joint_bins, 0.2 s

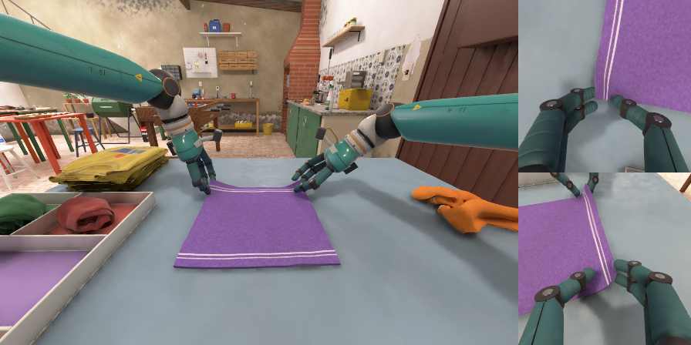R joints 66 36 -50 50 -72 60 -162, 627 -106 30, 17 70 -70, 98 -21 3, 26, tips 0 -22 145, 12 21 147, -12 21 147. L joints 84 37 -79 53 -81 63 -145, 629 134 26, 13 -24 -96, -99 -11 -11, 19, tips 0 19 146, 12 -17 146, -12 -17 147. Torso joints 481. Base. Head 0 24. Camera 201 0 251, 91 0 -41, 0 -100 0

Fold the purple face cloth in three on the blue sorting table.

127 132 129 130 129 130 127 68 128 128 128 128 128 128 128 128 128 127 131 129 129 129 129 125 68 128 129 128 128 127 128 128 127 128 128 128 128 128 128 128
